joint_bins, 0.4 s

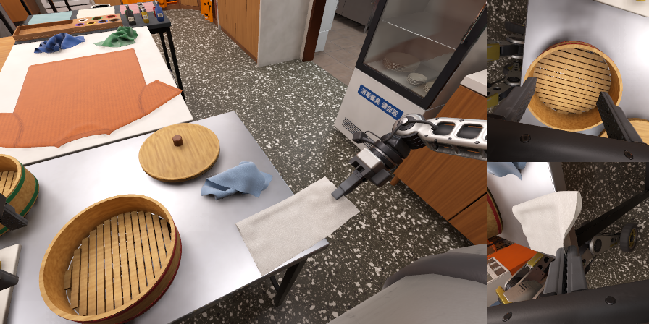R joints 1 79 -30 86 -52 69 -22, 313 -378 841, -2 70 -71, 2 -71 -70, 2. L joints 86 59 -84 125 90 -93 -23, 357 211 1002, 0 0 -100, 100 2 0, 80. Torso joints 450. Base. Head -24 48. Camera 112 -32 1322, 61 -27 -74, -41 -91 0

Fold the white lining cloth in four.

126 163 128 158 114 108 155 0 128 128 128 128 128 128 128 184 128 128 128 128 128 128
